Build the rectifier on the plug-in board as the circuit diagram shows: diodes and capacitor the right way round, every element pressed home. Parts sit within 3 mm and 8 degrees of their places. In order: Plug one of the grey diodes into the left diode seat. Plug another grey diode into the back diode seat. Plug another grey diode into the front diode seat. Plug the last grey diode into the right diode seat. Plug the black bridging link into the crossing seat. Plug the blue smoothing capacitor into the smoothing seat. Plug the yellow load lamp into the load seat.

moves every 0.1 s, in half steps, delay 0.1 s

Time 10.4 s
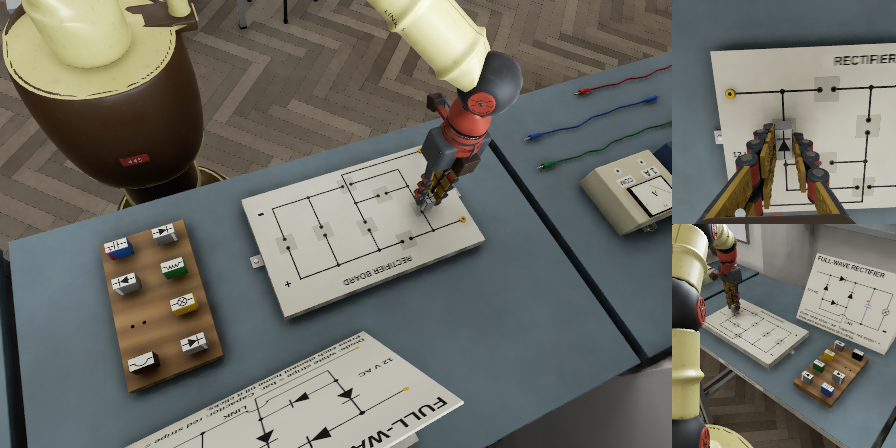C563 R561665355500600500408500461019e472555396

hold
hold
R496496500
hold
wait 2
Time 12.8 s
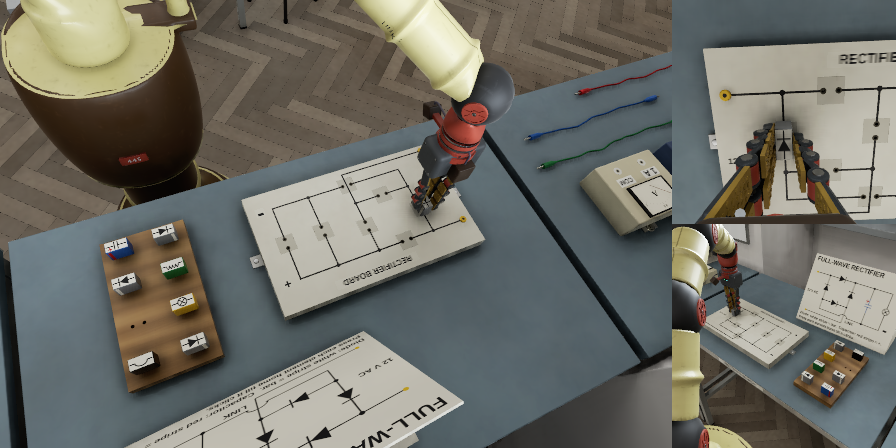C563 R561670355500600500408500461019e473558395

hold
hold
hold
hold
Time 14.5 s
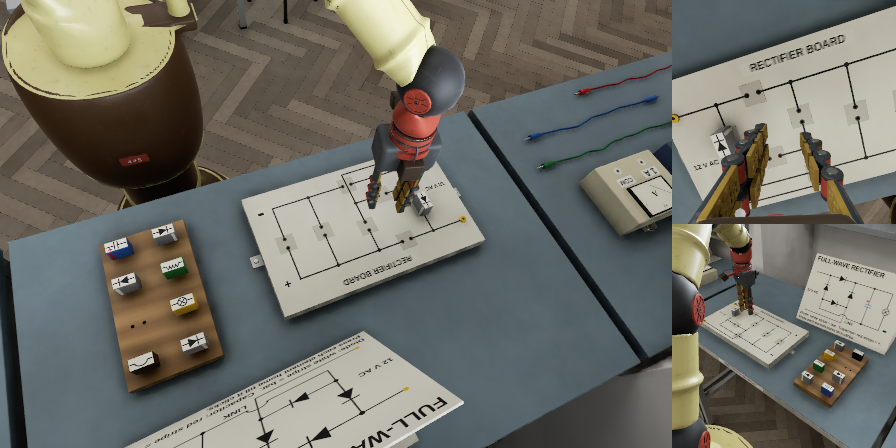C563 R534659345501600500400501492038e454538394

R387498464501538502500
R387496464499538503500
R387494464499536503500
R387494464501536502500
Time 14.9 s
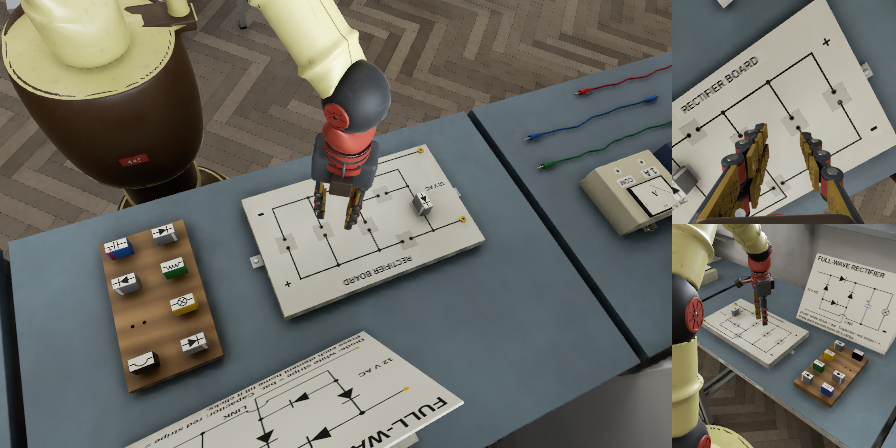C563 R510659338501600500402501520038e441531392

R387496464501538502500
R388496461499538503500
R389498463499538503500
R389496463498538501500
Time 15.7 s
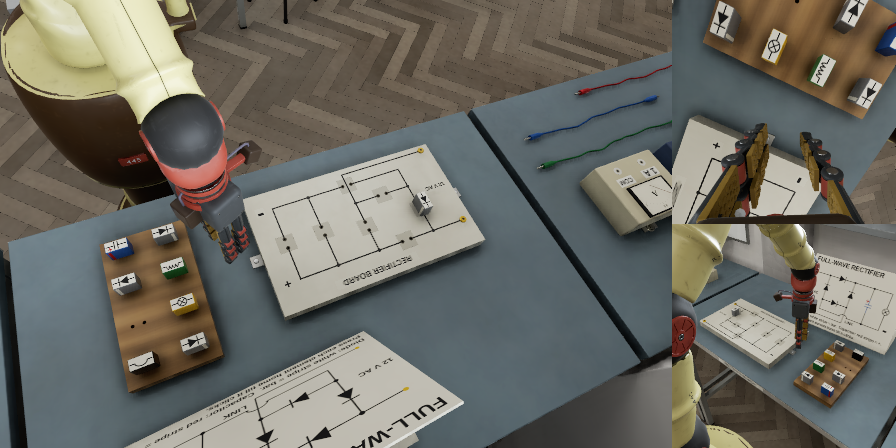C563 R467659323501600500425501566038e420524389

R389496463499536503500
R389498463499538503500
R393500463499536503500
R402502467501532502500
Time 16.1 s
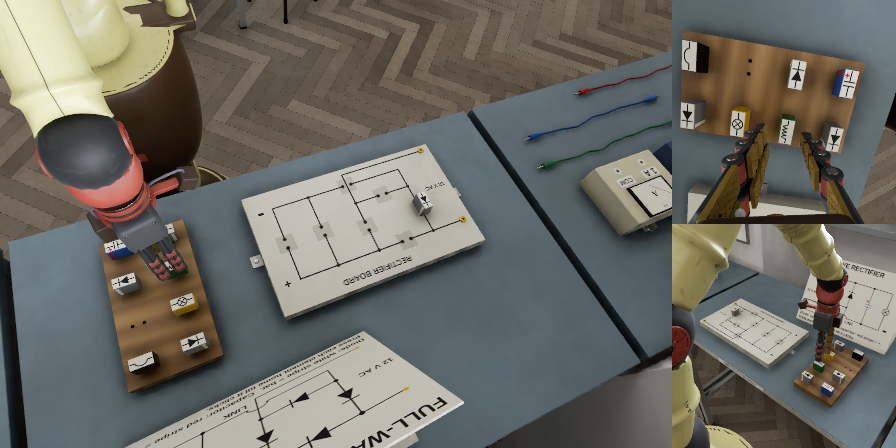C563 R444659315501600500445501584038e410522388

R419508474501526502500
R441512481499520503500
R468512490
R487508497498504501500
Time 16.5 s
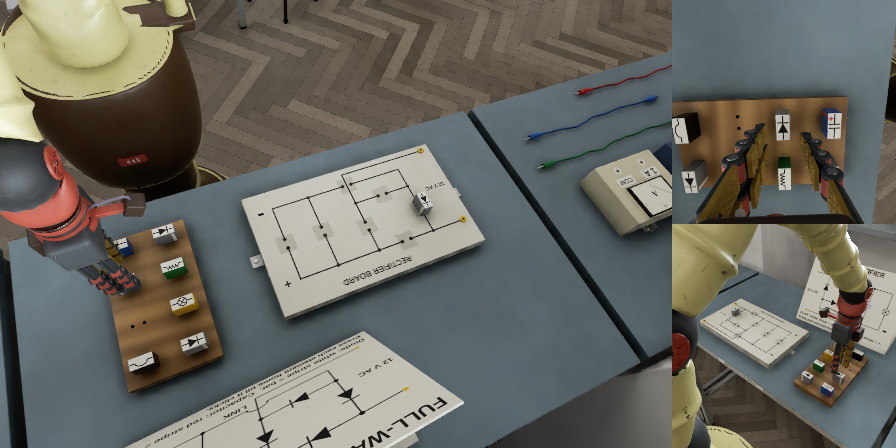C563 R428662309500600500461500592038e403523384

hold
R498498501
hold
R498498501
hold
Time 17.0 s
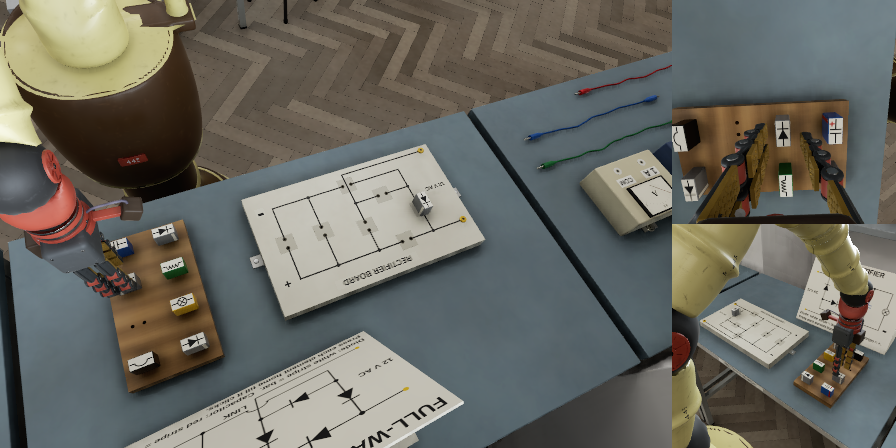C563 R428663309500600500462500592038e403523383

hold
hold
R499498503
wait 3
R498510501
R497524499
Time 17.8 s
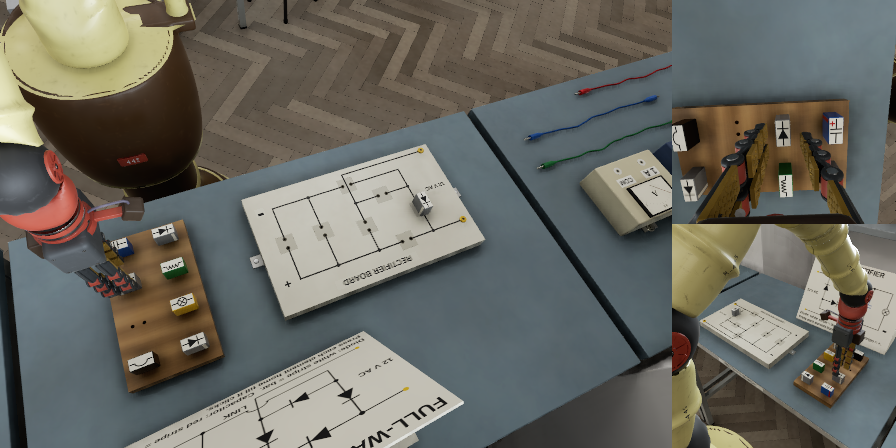C563 R428663309500600500461500592038e404523383

R497534499
R497534499500500500462
R496526502
R496512502
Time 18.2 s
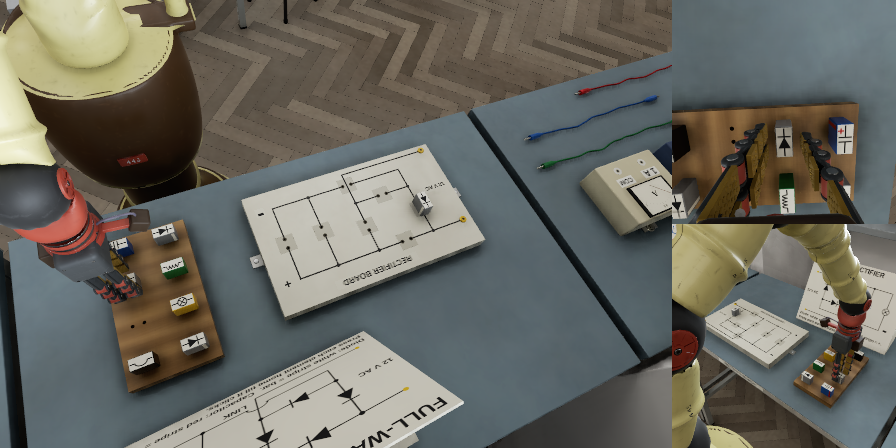C563 R428671309500600501461500592038e405527379

R498502501
hold
hold
hold
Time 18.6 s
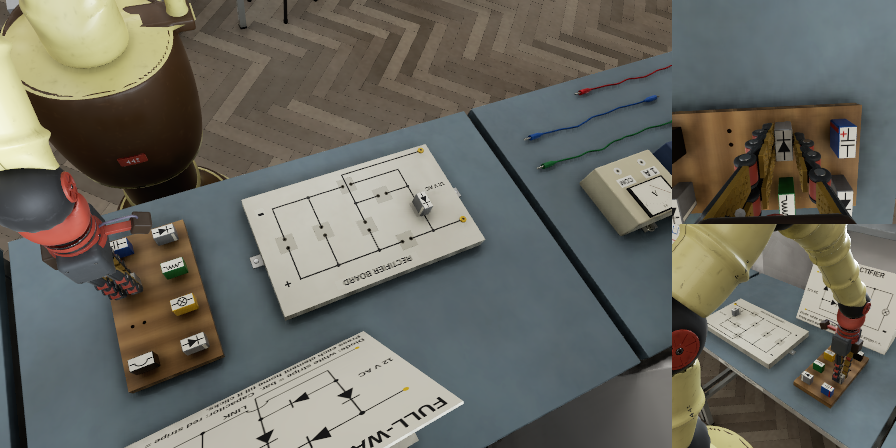C563 R428672309500600500461500592020e405527378

hold
hold
R497490504
R497478504
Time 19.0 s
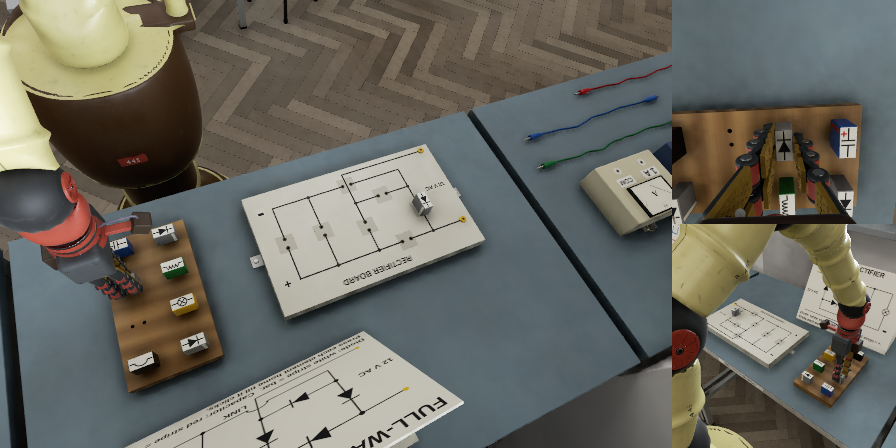C563 R428671309500600500461500592019e405527379

R498458501
R503440501
R526430507
R555432515
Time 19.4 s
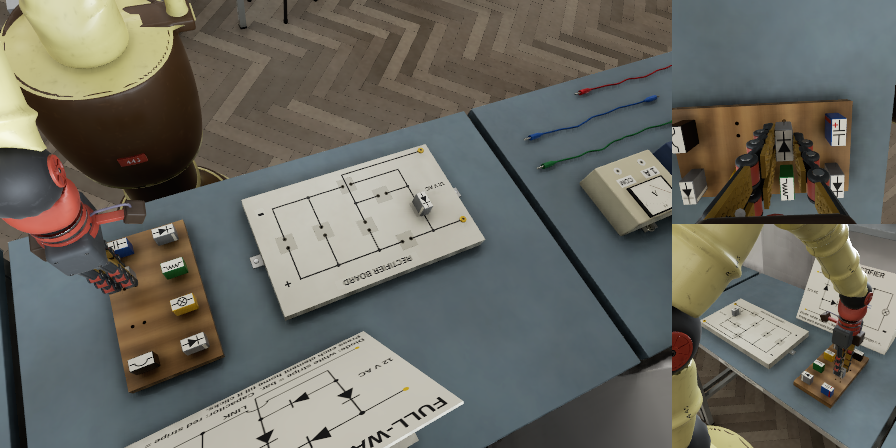C563 R430661309500600500461501592019e404522385

R584452520
R602478524
R610494527
R609496525
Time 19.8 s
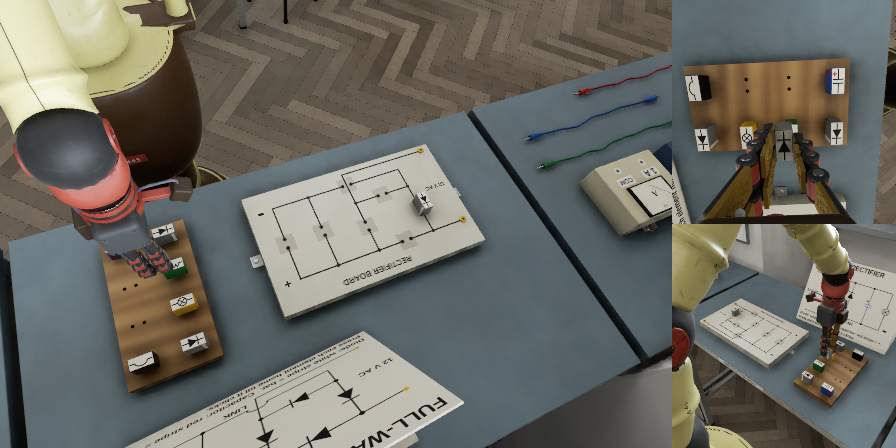C563 R447655313499600500462500592019e409521388

R609496525
R609498527
R609498527
R608498526
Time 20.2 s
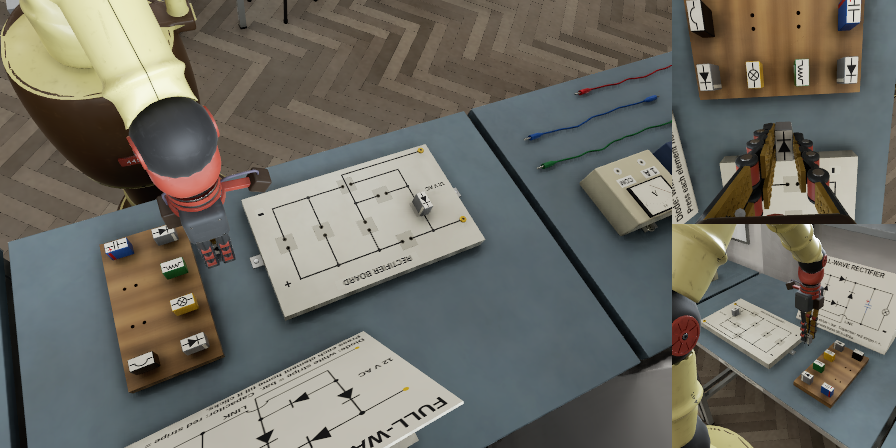C563 R474655319499600500461500592019e422525388

R609496525
R609498525
R608498526
R608498526
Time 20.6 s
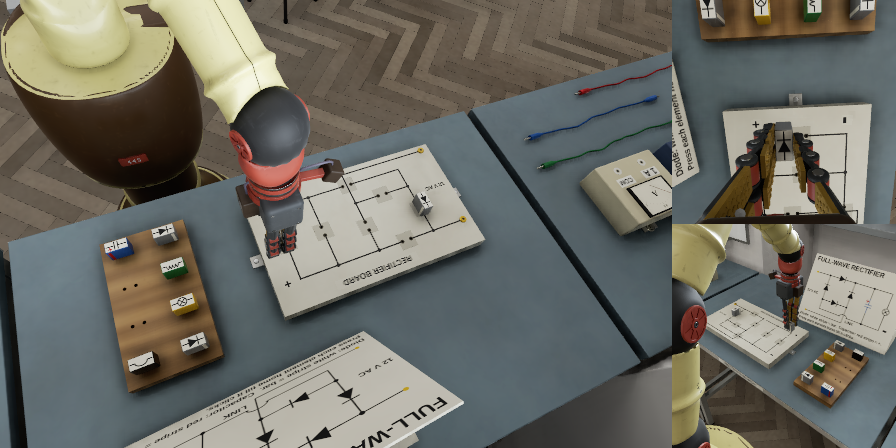C563 R497655324499600500461500592019e434530387

R608496526
R608496526
R609496525
R610498527
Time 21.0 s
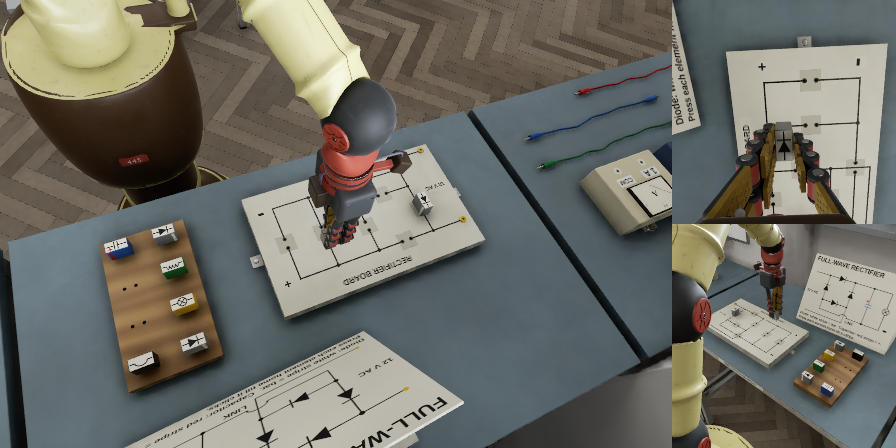C563 R521655329499600500462500592019e447537387

R609498527
R606500527499498498500
R600510523
R586524519
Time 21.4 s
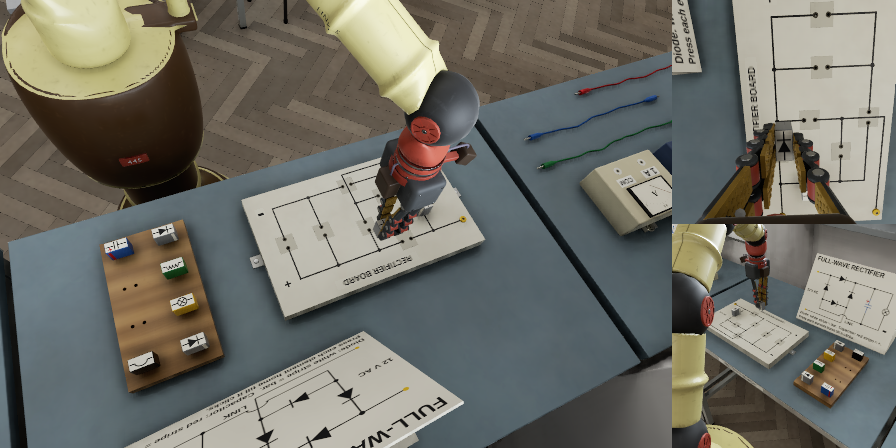C563 R544656334499600500461500592019e461548388

R556538514
R530540510
R506528504
R498512501
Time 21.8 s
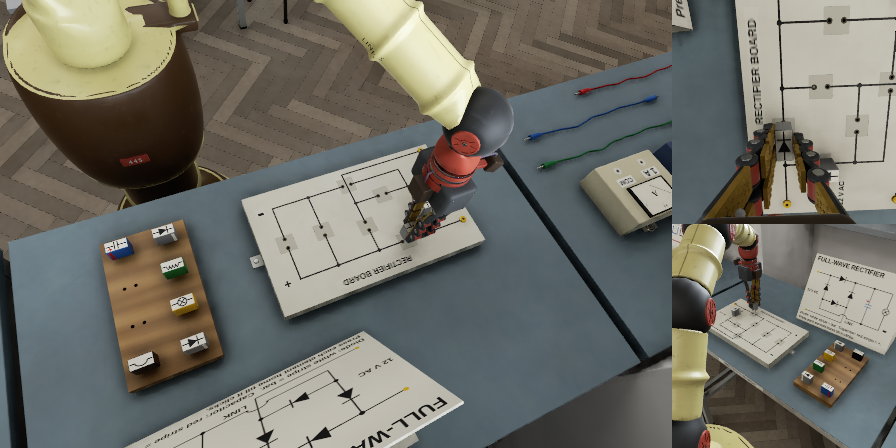C563 R553664336500600500461500592019e467556387

R496502500
hold
hold
hold
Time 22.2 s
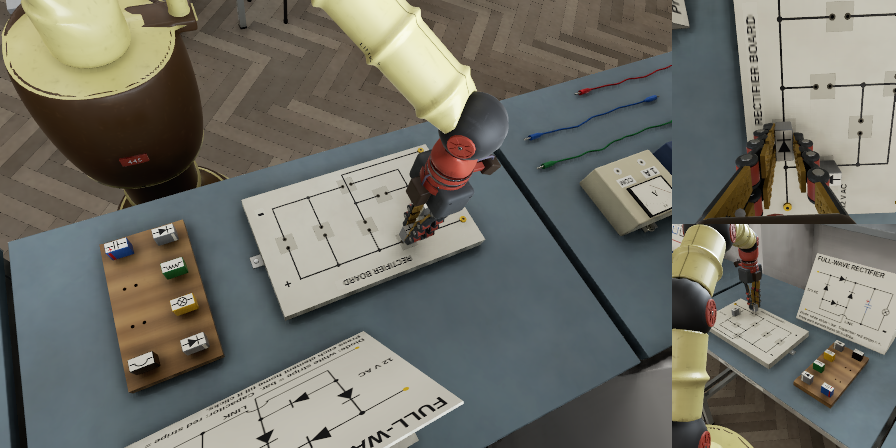C563 R553665336500600500461500592019e468557387

hold
hold
hold
R494494501
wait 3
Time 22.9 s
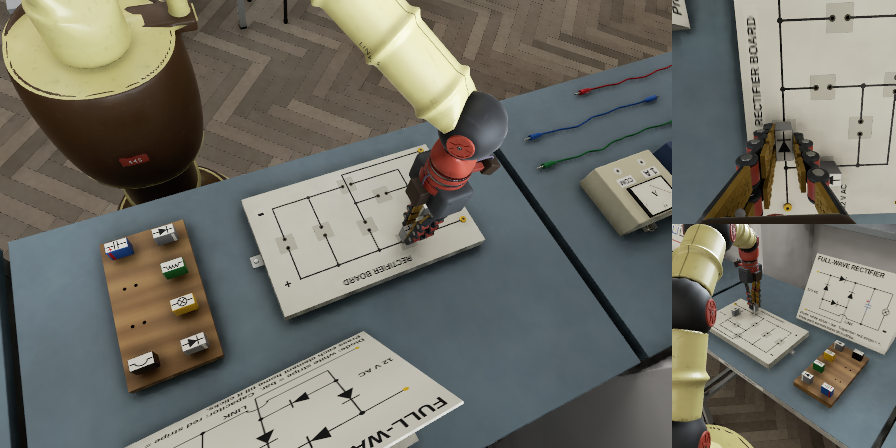C563 R552665336500600500461500592019e467556387

hold
R499498503
R499502503
R497506504
R497506504
R496506502
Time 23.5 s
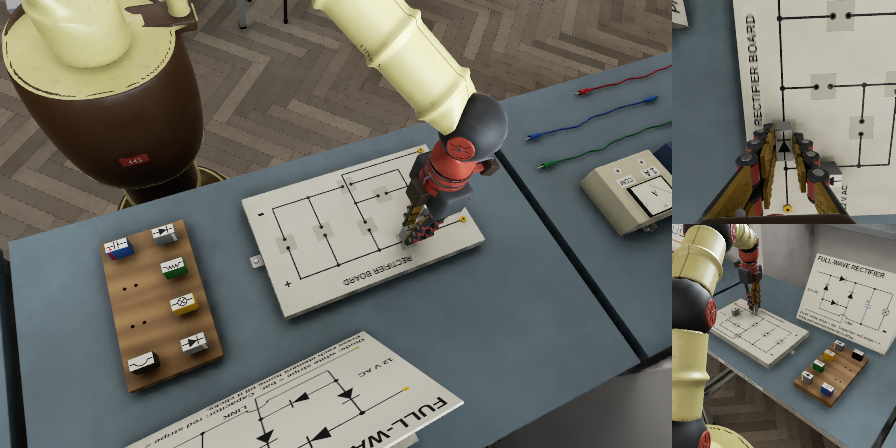C563 R553666336500600500461500592019e468557387

R496508502
R496508502
R496510502
R496512502
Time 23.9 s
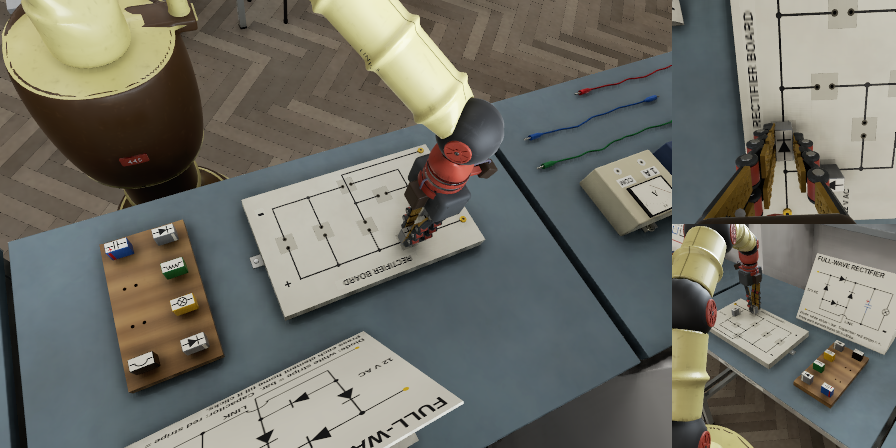C563 R553668336500600500461500592019e468558387

R496514502
R496512502
R496516502
R496520502
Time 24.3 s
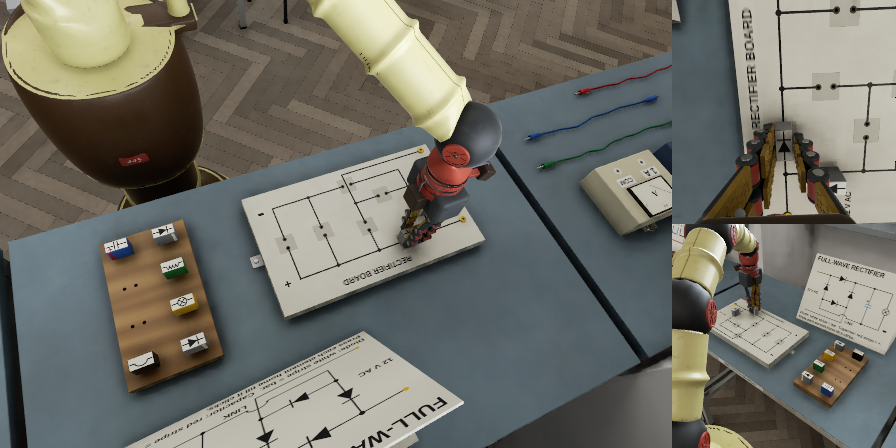C563 R553669336500600500461500592019e469559386

R496520502
hold
hold
R496506502500500500519
R496500500
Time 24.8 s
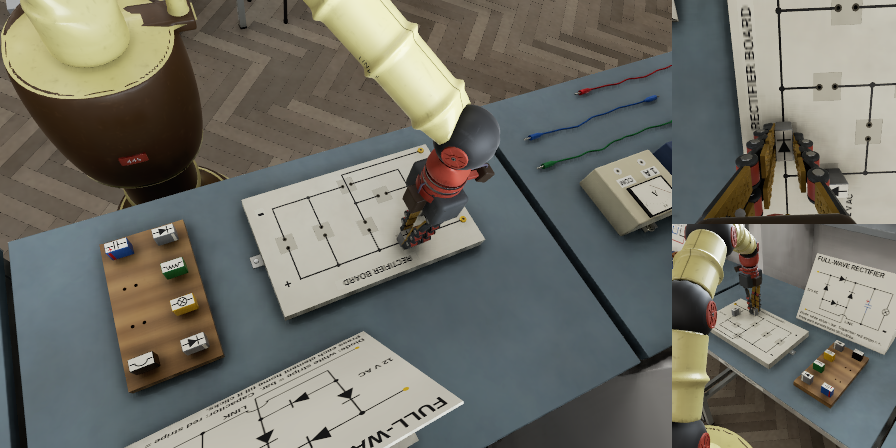C563 R553670336500600500461500592019e469560386

R496498500
hold
hold
R495492503
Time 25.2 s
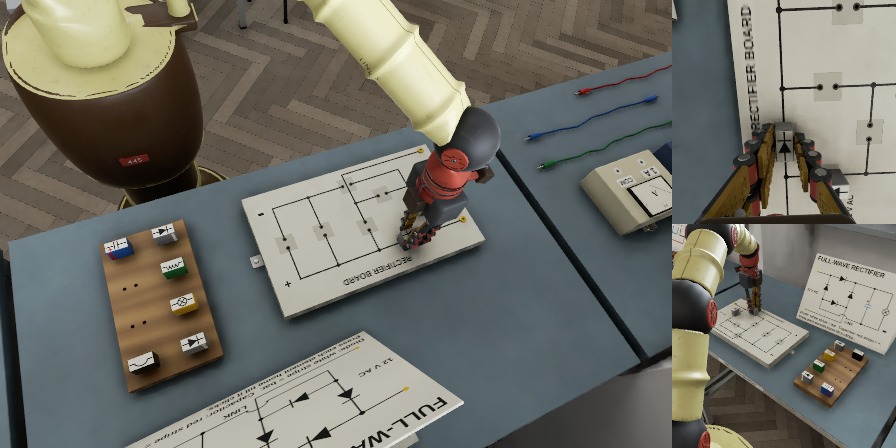C563 R553671336500600500461500592026e469560386

hold
hold
hold
hold
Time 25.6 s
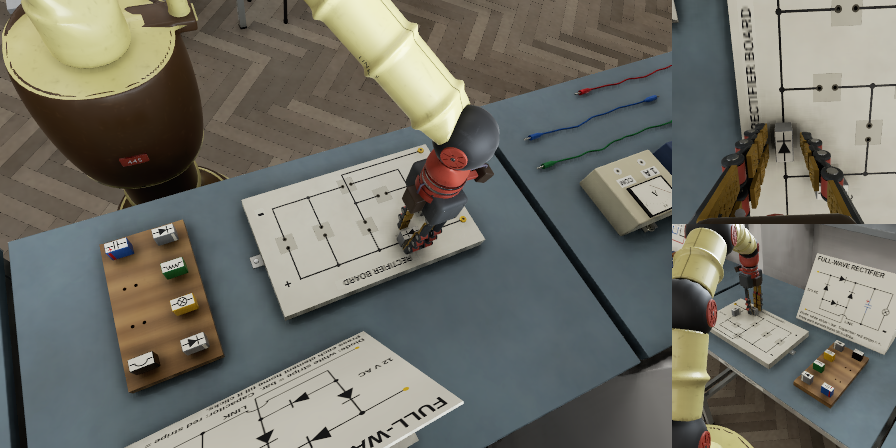C563 R553670336500600500461500592038e468559386

hold
R496488502
R496478502
R496460500
R487448496
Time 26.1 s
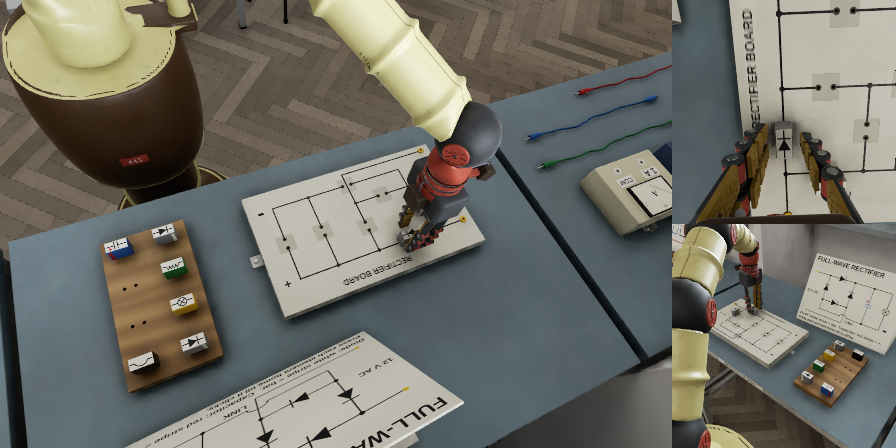C563 R552668336500600500461500592038e468558386

R460450480
R430462464
R410478452
R404488448
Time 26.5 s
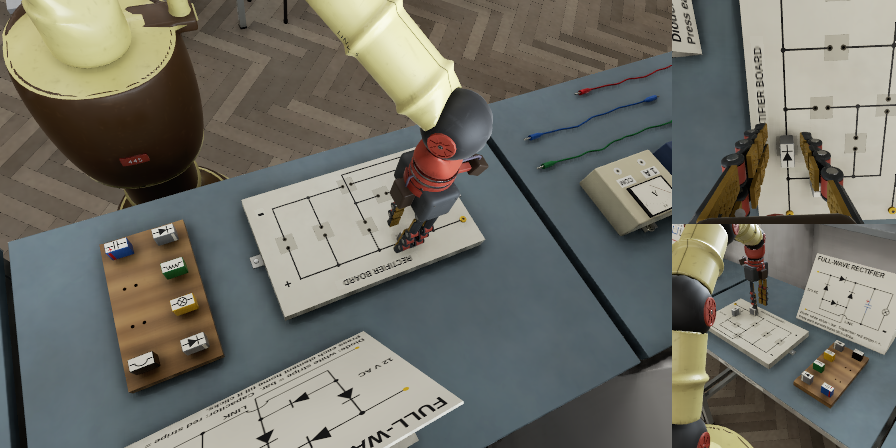C563 R543659331501600500461500592038e462551386

R402496449
R404496448
R402498449
R404496448
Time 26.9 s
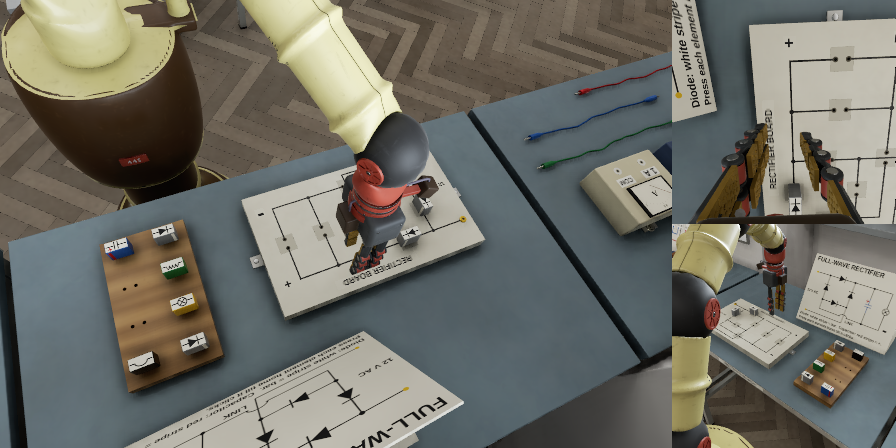C563 R523659319501600500461500592038e451544382

R402496449
R401494447
R401496447
R402496449
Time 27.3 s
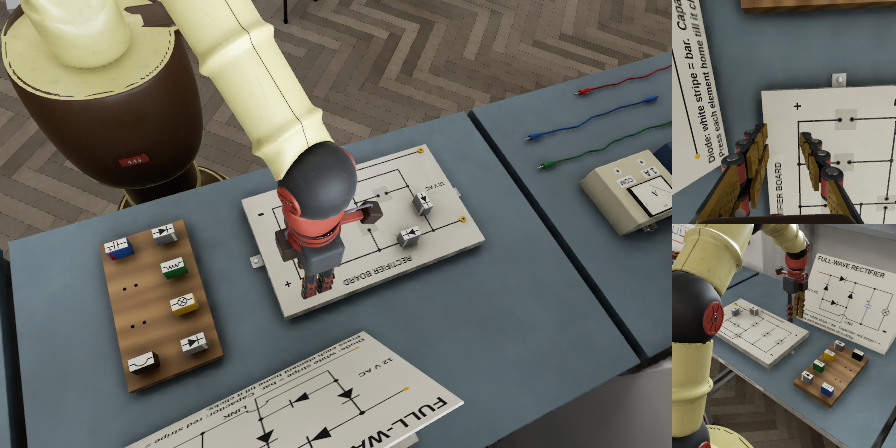C563 R500659307501600500461500592038e438539376

R402496449
R403496446
R403496446
R404498448
